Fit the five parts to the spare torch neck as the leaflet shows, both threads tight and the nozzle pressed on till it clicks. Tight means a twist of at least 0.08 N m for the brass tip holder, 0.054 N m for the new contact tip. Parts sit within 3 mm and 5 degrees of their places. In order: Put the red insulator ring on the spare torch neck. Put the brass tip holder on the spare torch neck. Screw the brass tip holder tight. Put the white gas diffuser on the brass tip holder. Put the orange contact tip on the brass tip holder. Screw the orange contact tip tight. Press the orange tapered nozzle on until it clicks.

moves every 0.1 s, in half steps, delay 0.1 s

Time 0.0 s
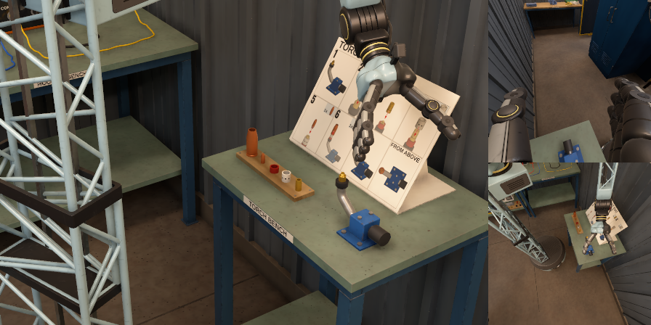C530 R577678576523552417403502474152t500408676i530590678m500590678r470590678e531532654

hold
B496500497
B485500490
B470500481
B456501472
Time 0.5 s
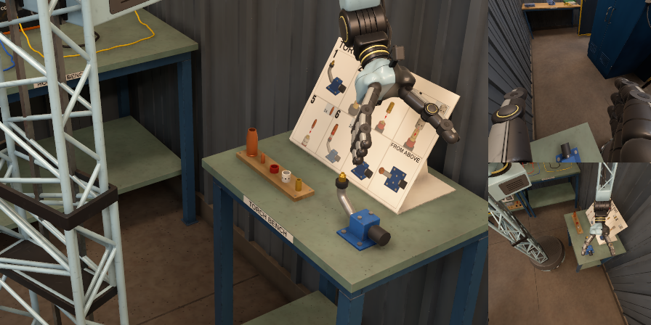C530 R575678571521551417403502476152t500408676i530590678m500590678r470590678e530532650

R496498492 B446502465
B440502462
B439502463
B442502464
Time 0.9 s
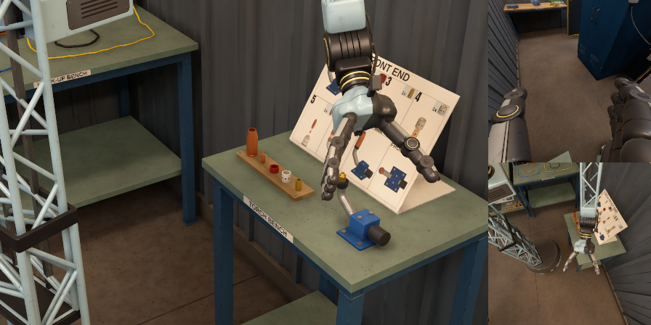C530 R556678536513552415401502486152t500408676i530590678m500590678r470590678e521532622

B450502468
B461501476
B475500486
R503500508
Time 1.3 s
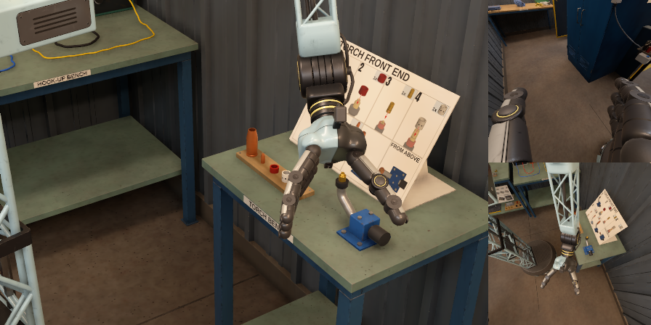C530 R538678508506552415400503494152t500408676i530590678m500590678r470590678e509532596

hold
hold
hold
hold
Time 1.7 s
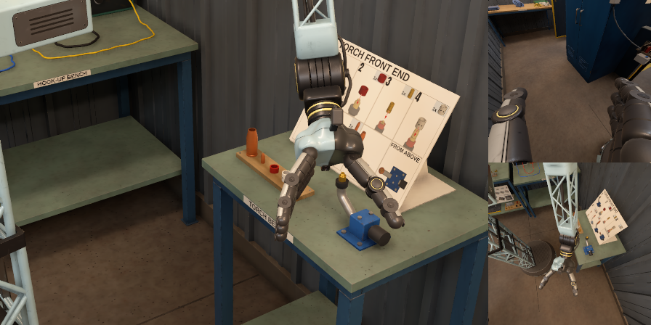C530 R537678508506552415400502495152t500408676i530590678m500590678r470590678e507532593

hold
hold
Ri500501500r500501500
Ri500508497r500508497
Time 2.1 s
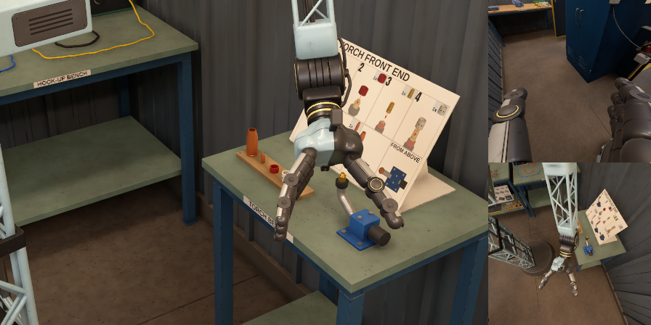C530 R537678508506552415400502495152t500408676i530590678m500590678r470590678e507532593

Ri500517491r500517491
Ri500528483r500528483
Ri500523485r500523485
Ri500517488r500517488
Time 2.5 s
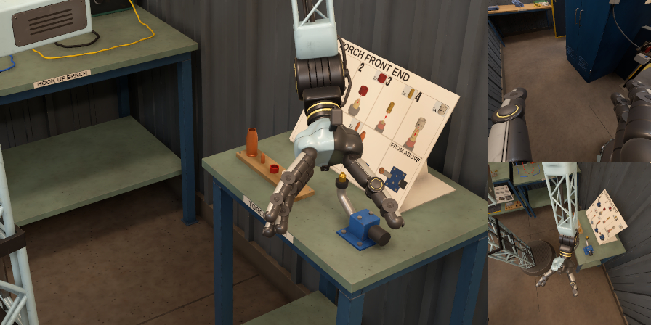C530 R537678508506552415400502495152t500407676i530613667m500590678r470613667e507532593

Ri500508493r500508493
hold
Ri500502498r500502498
R500496502t500503500m500498500
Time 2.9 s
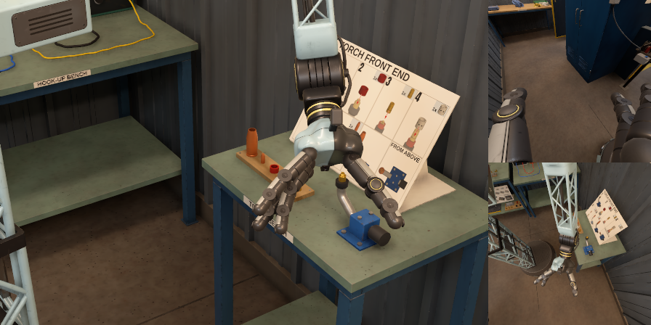C530 R537678508506552415400502495152t500407676i530624658m500590678r470624658e507532593

R499488506504500499500t500506500m500494500
R497478519508500501500t500509500m500491500
R495470540514500502500t500510500m500490500
R493466564519500503500t500510499m500490499
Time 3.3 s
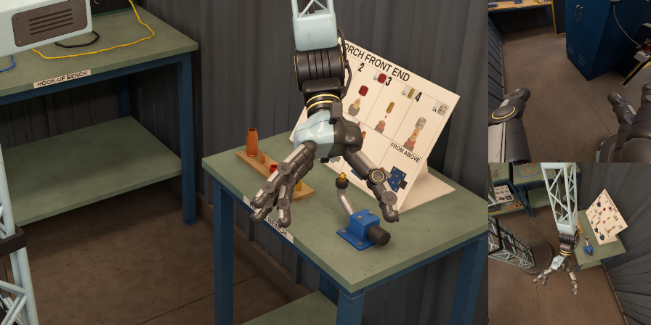C530 R537675510506555417400502495143t500415676i530625657m500582679r470625657e506528593

R491464585523500502500t500509499m500490499
R489466599525500502500t500507500m500490500
R488470604527500501500t500506500m500490500e455426486
R488474604529498503500t500506500m500489500
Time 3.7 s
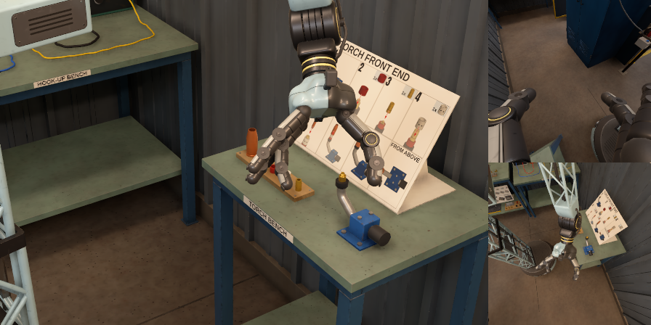C530 R535668529506568426400502495120t500425676i530625657m500569678r470625657e497513593

R490476603529488505500t500507500m500489500
R488480606527478505500t500508500m500489500
R486480606527472505500t500508499m500489500
R486482606528468507500t500509500m500489500
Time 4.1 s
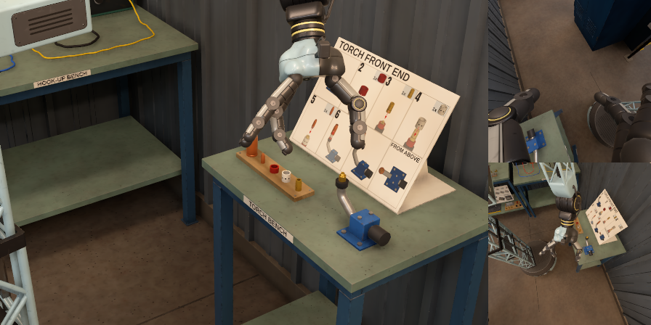C530 R532664551510580442401501484099t500433676i530625657m500556678r470625657e488499592

R488482604528468509500t500509500m500488500
R488484604528468511500t500509500m500488500
R490484605528468511500t500509500m500488500
R490486607526468512500t500509500m500489500
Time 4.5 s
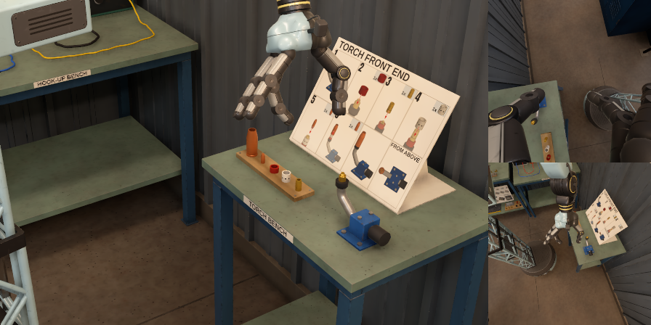C530 R529660573516591461408500462076t500443676i530625657m500542678r470625657e479490590

R488488608520468511500t500509500m500489500e485484470
R488488608514468510500t500510500m500495500e489490486
R488490608509468507500t500511500m500495500
R489490610505468503500t500512500m500497500
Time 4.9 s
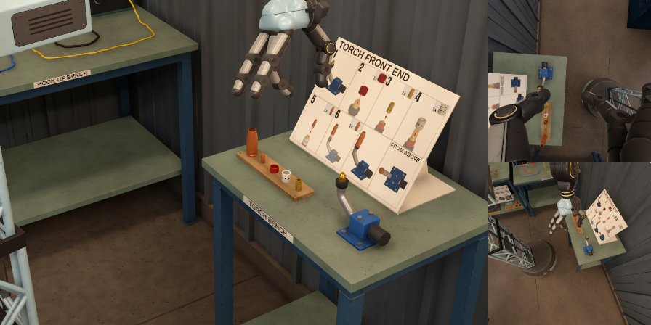C530 R527657596517595476419500442055t500453676i530625657m500531678r470625657e475486586

R487490610502468500500t500512500m500497500
R489490610500468500500t500512500
R489492610500468500500t500504499i500499501m500493498r500499501
R489492610502470500500t500501500i500501500m500499500r500501500
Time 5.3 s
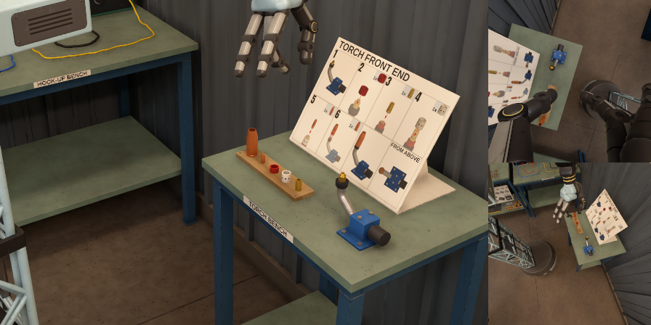C530 R524655619521596481434499425038t500466676i530625657m500528678r470625657e473485594

R489494610502470500500t500503500
R488494608500468500500t500506499i500498501m500496499r500498501
R488496608500468502500t500501500i500499501m500502501r500499501
R490496605502470500500t500501500i500502498r500502498
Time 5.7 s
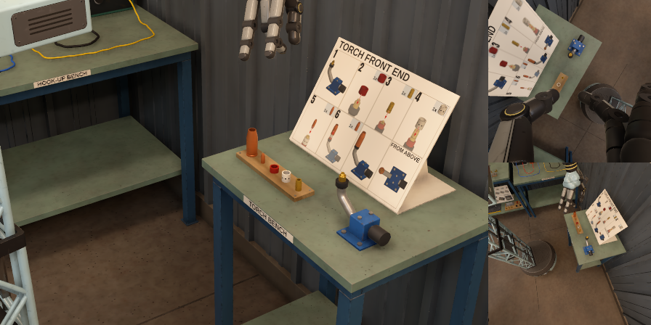C530 R522654642525596486453499412031t500470676i530622659m500524677r470622659e473486603

R489498599502472500500e509516529
R491502589502474500500i500502498r500502498
R493512566500480500500i500502498m500501500r500502498
R497518543500486500500
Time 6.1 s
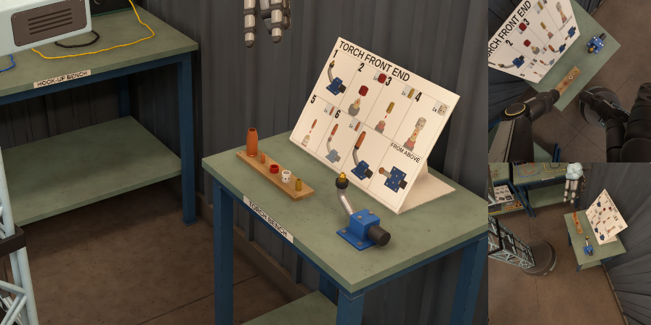C530 R520654662527596491471500404035t500469676i530623659m500528678r470623659e475490609

R498520521i500503497r500503497
R499516506502498500500
R500512500
R500508498
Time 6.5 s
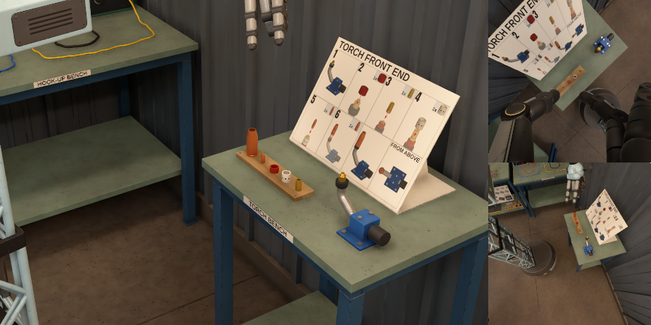C530 R519658666527596493476499403035t500469676i530622659m500528678r470622659e477493613

Ri500504496r500504496
hold
R500500500
hold
hold
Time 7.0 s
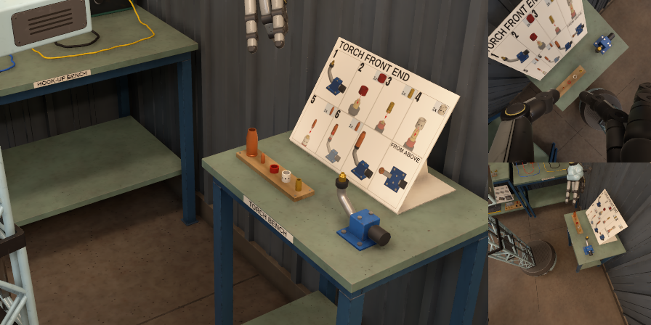C530 R519658666527596493476500403035t500469676i530622659m500528678r470622659e477494613

hold
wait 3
R500502500
R500510500e500510500
R500518500e500518498
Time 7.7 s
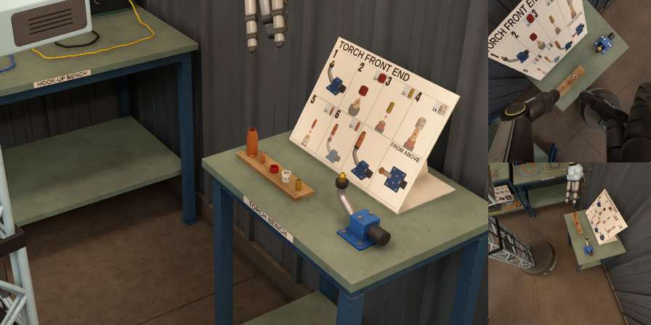C530 R519659666527596493476500403035t500469676i530622659m500528678r470622659e477494614

R500526500e498528498
R500532500e498532498
R498542500e500542500
R500548500e502546502
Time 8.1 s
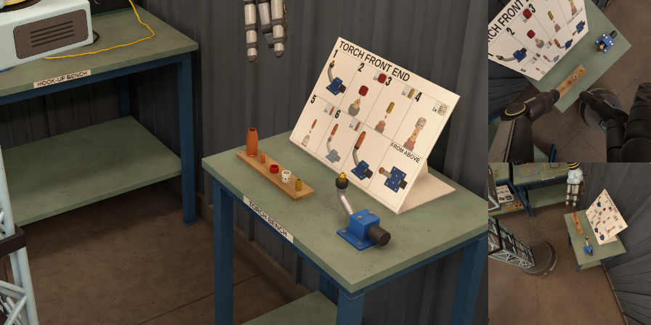C530 R519665666527596493476500403035t500469676i530622659m500528678r470622659e477499614

R500556500e505550505
R500550500e503546504
R500546500e500544502
R500542500e498542500
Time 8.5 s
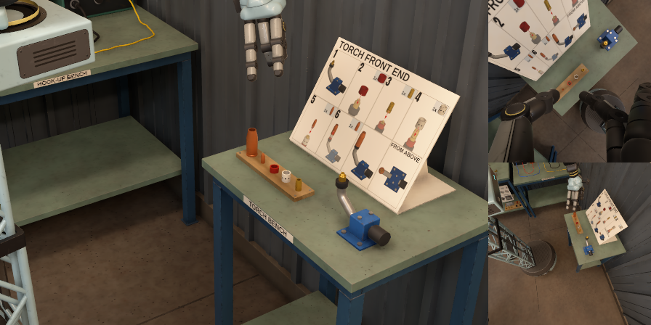C530 R519676666527596493476500403035t500469676i530622659m500528678r470622659e478509614

R500542500e498544500
R500542500e498542498
R500544500e500544500
R500544498e500542500
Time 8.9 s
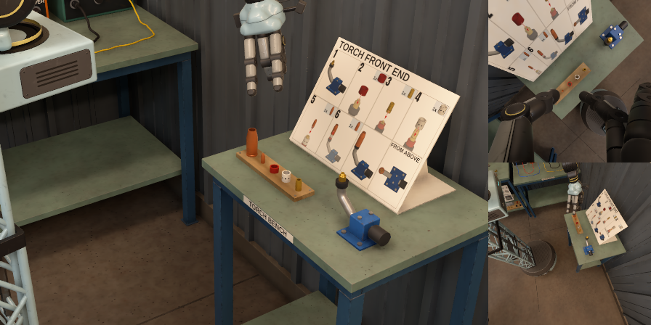C530 R519685666527596493476500403035t500469676i530622659m500528678r470622659e478519614

R500544500e500544500
R500546500e500544500
R500544500e500544498
R500544500e500544498
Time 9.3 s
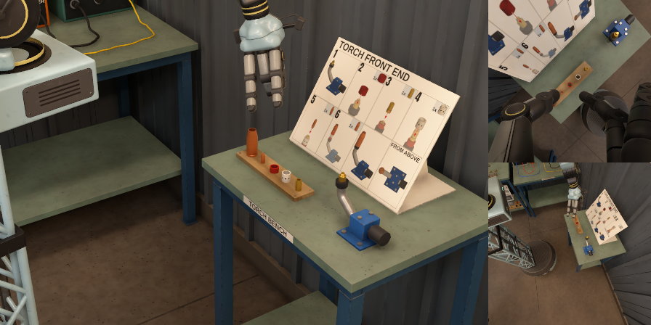C530 R519695666527596493476500403035t500469676i530622659m500528678r470622659e478528615

R500542500e500542498
R500544500e500542500
R500542500e500542500
R500544500e500542500
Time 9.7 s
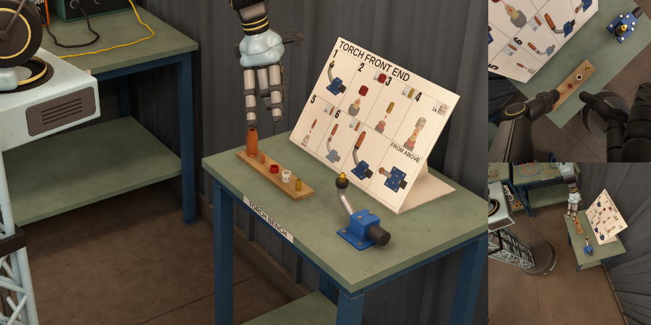C530 R519704666527596493476500403035t500469676i530622659m500528678r470622659e478537614

R500540500e498540498
R500540500e498542498
R500544500e500544500
R500544498e500544500
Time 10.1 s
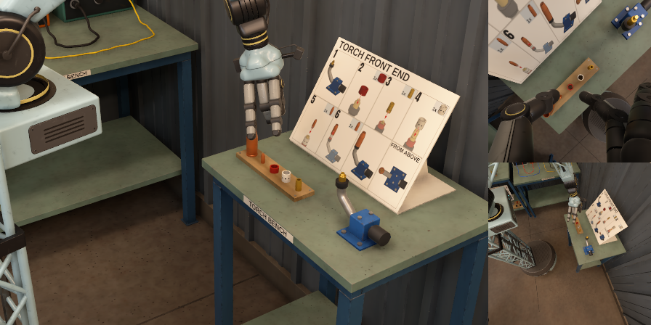C530 R519712666527596493476500403035t500469676i530622659m500528678r470622659e478546614

R500544500e500544500
R500542500e500544500
R500544500e500544500
R500544500e500544500
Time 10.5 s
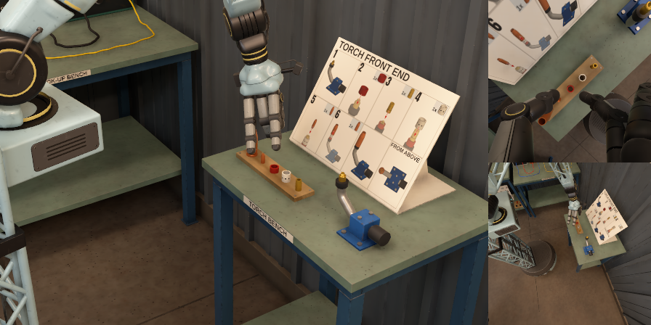C530 R519722666527596493476500403035t500469676i530622659m500528678r470622659e478555614

R500542500e500542500
R500538500e500540498
R500534500e497536494
R500526500e495530493
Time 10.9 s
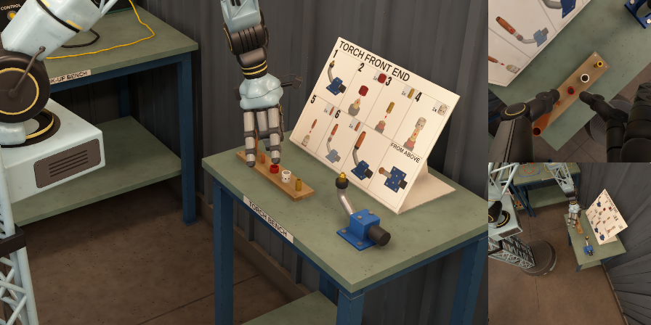C530 R520730666527596493476500403035t500469676i530622659m500528678r470622659e478564614

R498516500e495520497
R498508500
hold
hold
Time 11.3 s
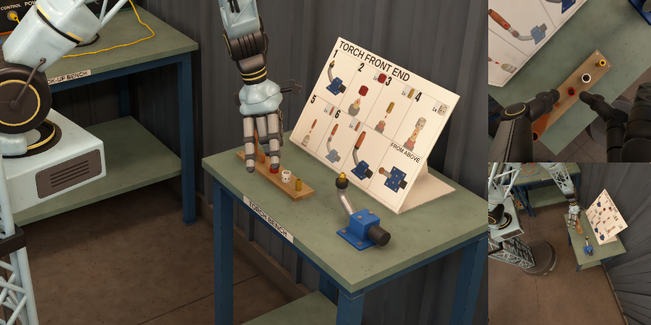C530 R519733666528596493476500403035t500469676i530622659m500528678r470622659e477569613

hold
hold
R498510498
R497522494
R497530494
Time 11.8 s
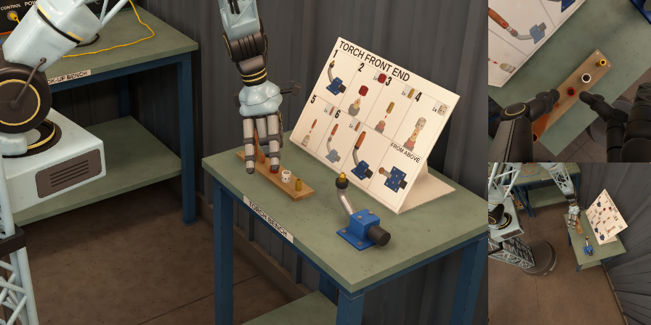C530 R519735666527596493476500403035t500469676i530622659m500528678r470622659e477569614

R497534494
R497534496
R498534498
R500528500
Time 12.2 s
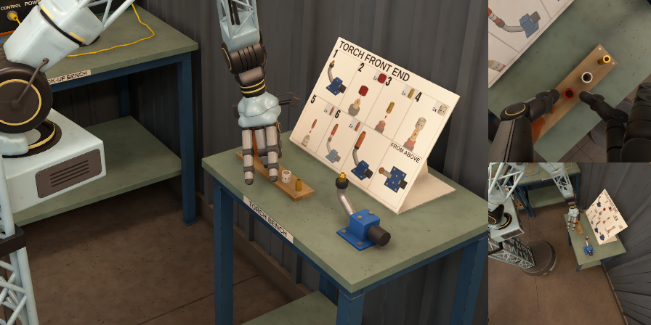C530 R518742665527596493476500403035t500469676i530622659m500528678r470622659e479573617

R500522500
R500514500
R500508500
R500508498
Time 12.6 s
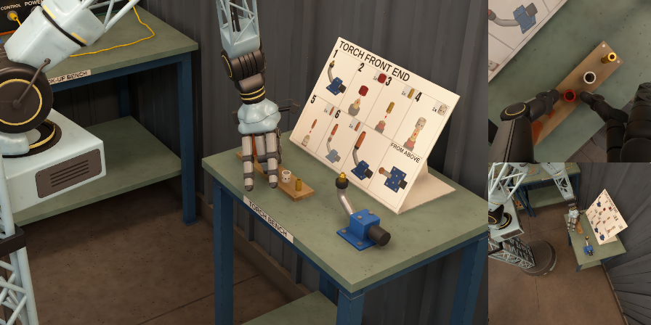C530 R518745665527596493476500403035t500470676i530622659m500528678r470622659e481576620

hold
hold
R500504498t500503500i500503498m500496500r500503498
R500502498t500506500m500493500
Rt500510500m500495500
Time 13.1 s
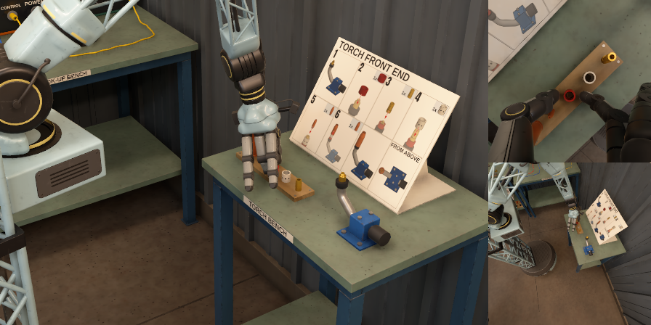C530 R518745665528596493476500403033t500470676i530623658m500527678r470623658e481575620

Rt500505500m500495500
Rt500505500m500495500
Rt500502500m500496499
Rt500508498i500496504m500489496r500496504
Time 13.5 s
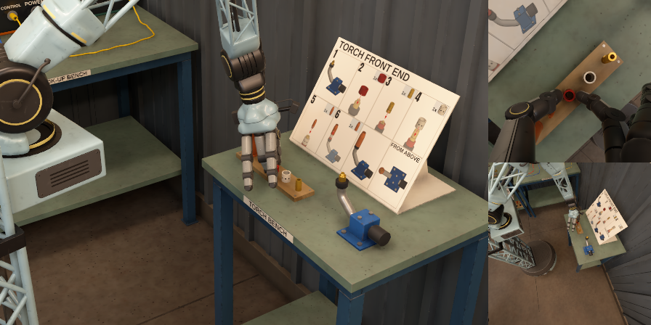C530 R518745665528596493476500403021t500476676i530625657m500520678r470625657e481575620

Rt500513496i500493506m500483493r500493506
Rt500514495i500493506m500482493r500493506
Rt500514495i500492506m500482493r500492506
Ri500492506r500492506
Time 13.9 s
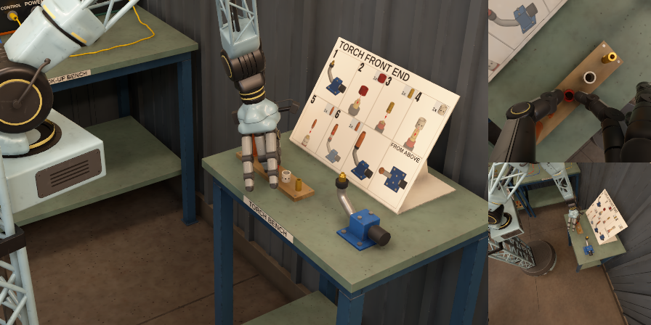C530 R518745665528596493476500403017t500478676i530618662m500518677r470618663e481575620

Ri500492506r500492506
R500500498i500492505r500492505
R500492498i500492505r500492505
R502478498500504500500t500511496i500492505m500485494r500492505
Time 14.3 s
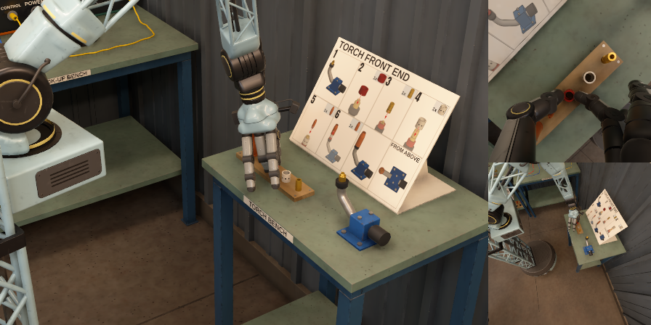C530 R518745665527596493476500403017t500478675i530608670m500518677r470608670e481575620

R508458490500508500500t500507498i500492505m500491497r500492505
R517442479500514500500t500506498i500494503m500493498r500494503
R532432460500520500500i500497501m500492498r500497501
R543434444500526500500i500499500m500491497r500499500
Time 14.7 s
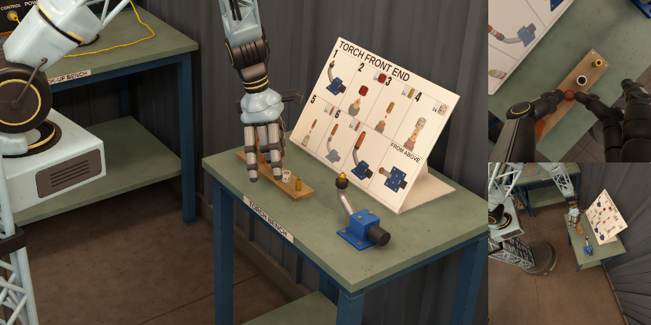C530 R521736662527596491468500405018t500478676i530599675m500519678r470599675e478570615

R553440432500528502500t500508497i500497501m500489496r500497501e494472432
R558446427500528502500t500509497m500487495e498480431
R561454422500528500500t500510497i500496501m500485495r500496501e499484439
R562458422500528500500t500511496m500484494e499488447
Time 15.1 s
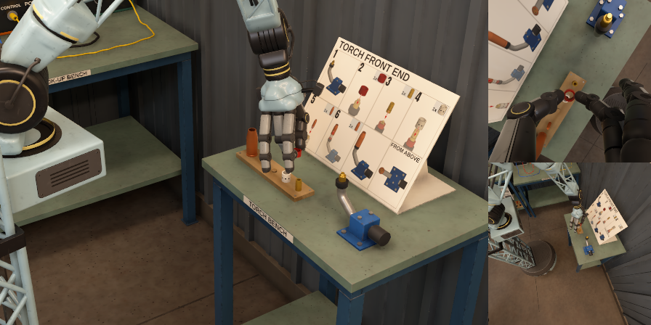C530 R532723648524596486450500413017t500478675i530596675m500519678r470596676e476564602

R562462422500530500500t500507498i500498501m500490497r500498501e500492451
R562468422500528500500t500505499m500493498
R558474425498526500500i500501500r500501500
R553480432498522500500
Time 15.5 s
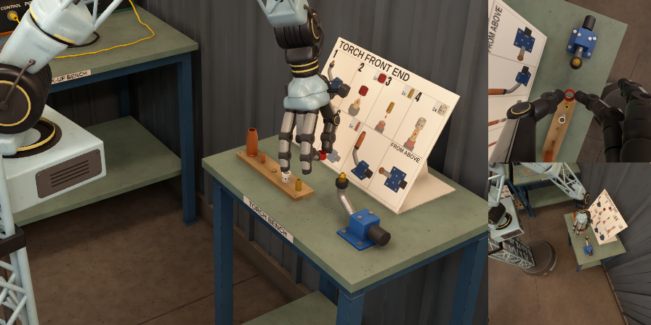C530 R545716631521596482434501425018t500478676i530594676m500519678r470594676e476562591

R545492443500518500500t500505498i500503499m500493498r500503499
R533502458500514498500i500503498m500494498r500503498
R520510476500510498500t500504498i500504498r500504498
R507514493500506500500i500504498r500504498
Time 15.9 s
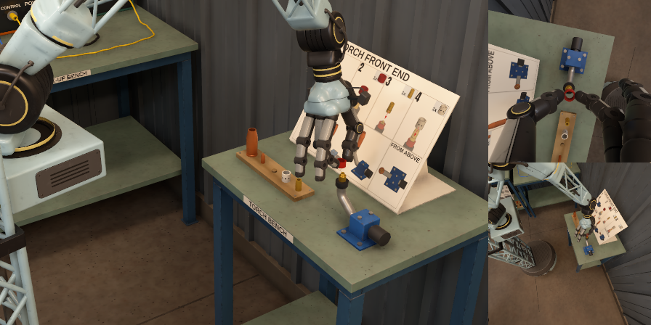C530 R554714620519596479425501434018t500478676i530597675m500519678r470597675e478563585

R502512498i500504498m500494498r500504498
hold
R500502500t500505499i500501500m500493498r500501500
Ri500499501r500499501
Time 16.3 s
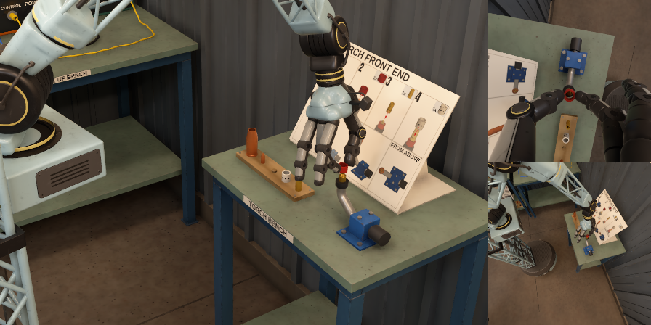C530 R554717620518596479423500436018t500478676i530601673m500519678r470601673e479565586

R500502500i500498501r500498501
Rt500505498i500497501r500497501
hold
Ri500501500m500494498r500501500
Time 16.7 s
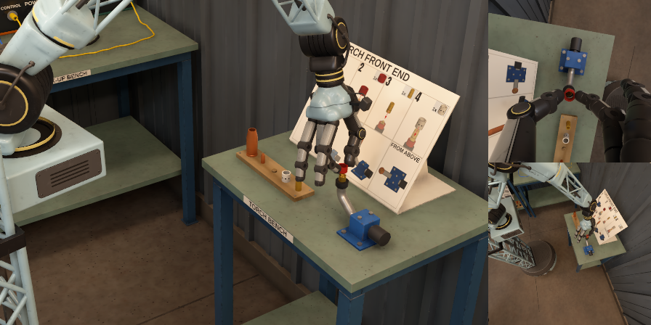C530 R554717620518596479423501436018t500478676i530599674m500520678r470599674e480565586

Rt500504499i500502499r500502499
Ri500502499r500502499
hold
Ri500501499r500501499
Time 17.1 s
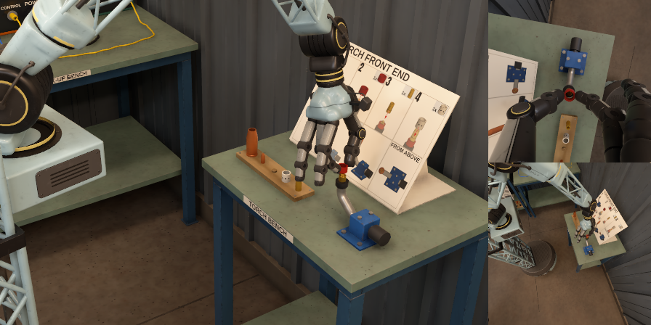C530 R554717620518596479423501436018t500478676i530600674m500520678r470600674e480565586

hold
R500502500
R500504502i500502499r500502499
R502506502
R502506502
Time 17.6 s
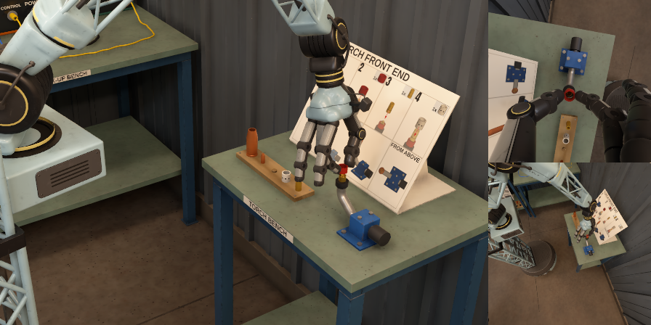C530 R554717620518596479423501436018t500478676i530602673m500520678r470602673e480565586

R500506500
R500508500
R500510500
R500510500
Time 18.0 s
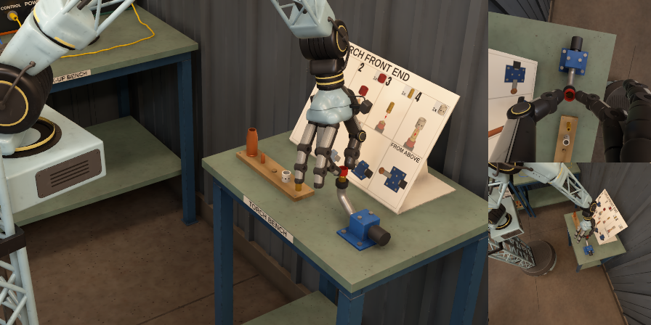C530 R555719620518596479423500436018t500478676i530602672m500520678r470602672e481566586

R500508500
R500508500i500502499r500502499
R500508500
R500510500
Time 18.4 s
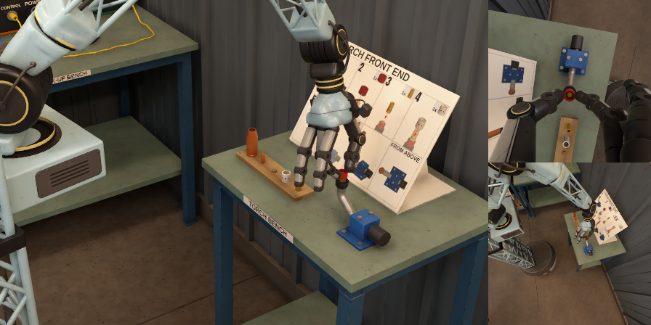C530 R555721620518596479423500436018t500478676i530603672m500520678r470603672e482567587

R500510500
R500510500
R500508500
R500508500
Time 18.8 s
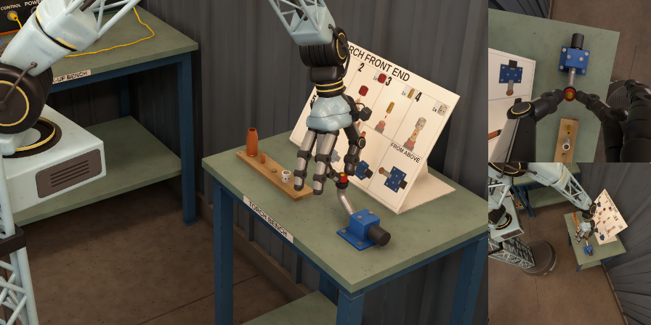C530 R555723620518596479423501436018t500478676i530604672m500520678r470604672e483568587

hold
Ri500499501m500493497r500499501
Rt500505498i500496502m500491497r500496502
Rt500507497i500494503m500489496r500494503
Rt500506498i500496502m500490497r500496502
R498502500t500502500i500501499m500497499r500501499
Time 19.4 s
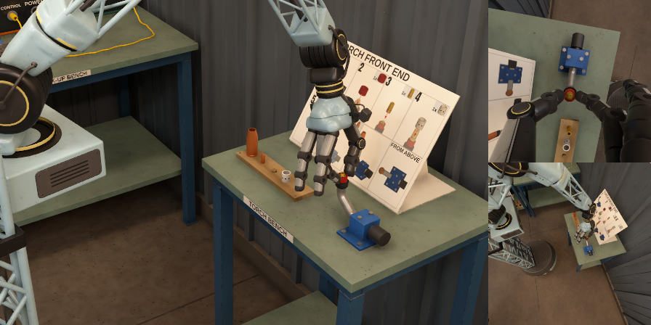C530 R555723620518596479423501436018t500479675i530601673m500520678r470601673e483569588

R498500500t500499500i500504498m500501500r500504498
Rt500499500
Rt500499500m500501500
Rt500498500m500501500
